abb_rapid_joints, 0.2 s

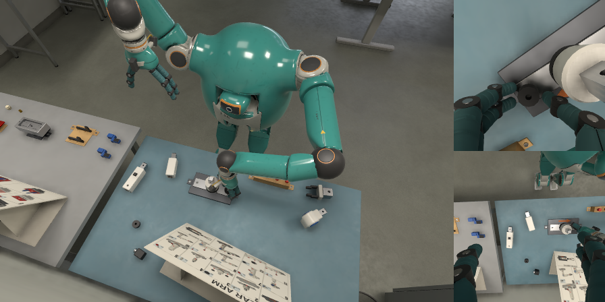R joints 28 147 22 117 -27 87 130, 290 -233 427, 0 0 -100, 0 100 0, 126, tips 0 -75 146, 12 74 147, -12 74 147. L joints 99 40 -92 110 -99 71 -36, 391 36 37, 0 0 -100, -61 -79 0, 35, tips 0 26 146, 12 -25 147, -12 -26 147. Torso joints 444. Base. Camera 760 155 967, -50 -16 -85, -28 96 -1
T_ROB_R: MoveAbsJ [27.9,146.6,21.5,117.0,-27.0,86.6,129.8], vmax, fine, tool0;
T_ROB_R: g_MoveTo 126.1;
T_ROB_R: Set_thumb [0.0,-74.9,145.6];
T_ROB_R: Set_index [11.5,73.6,146.7];
T_ROB_R: Set_middle [-11.5,73.6,146.7];
T_ROB_L: MoveAbsJ [98.6,40.3,-92.1,109.9,-99.2,71.1,-35.7], vmax, fine, tool0;
T_ROB_L: g_MoveTo 34.7;
T_ROB_L: Set_thumb [0.0,26.2,145.9];
T_ROB_L: Set_index [11.5,-25.4,146.9];
T_ROB_L: Set_middle [-11.5,-25.6,146.6];
Set_torso [444.4];
Set_base [0.0,0.0,0.0];

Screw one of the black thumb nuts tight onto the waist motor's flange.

T_ROB_L: MoveAbsJ [98.6,40.4,-92.1,109.9,-99.2,71.1,-35.8], vmax, fine, tool0;
T_ROB_L: g_MoveTo 25.2;
T_ROB_L: Set_thumb [0.0,20.3,145.9];
T_ROB_L: Set_index [11.5,-19.8,146.9];
T_ROB_L: Set_middle [-11.5,-20.6,146.6];
Set_base [-0.2,0.2,0.0];
